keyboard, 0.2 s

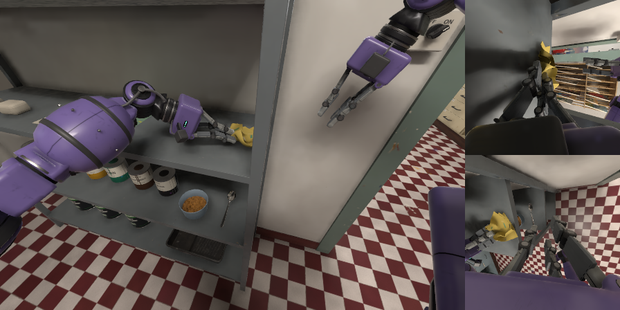R 258 200 430, -31 94 16, 77 35 -53, 22. L -11 278 456, 85 48 19, 47 -88 10, 0. Camera 1230, 0 62 78, 100 0 0

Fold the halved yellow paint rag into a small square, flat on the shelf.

L> a20 s5 j2
